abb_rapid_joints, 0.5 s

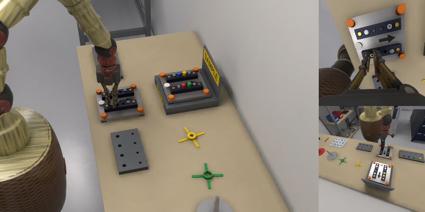R joints -34 13 43 101 0 23 135, 418 263 63, 0 0 -100, 98 -18 0, 10. Torso joints 265. Base. Camera 308 -1055 1298, 17 70 -69, 97 -23 0
MoveAbsJ [-34.2,13.3,42.5,100.5,-0.5,23.2,134.9], vmax, fine, tool0;
g_MoveTo 9.5;
Set_torso [264.6];
Set_base [0.0,0.0,0.0];

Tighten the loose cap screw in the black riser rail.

MoveAbsJ [-34.1,13.2,42.8,100.6,-0.1,22.8,166.9], vmax, fine, tool0;
g_MoveTo 0.0;
Set_base [0.0,-0.1,0.0];
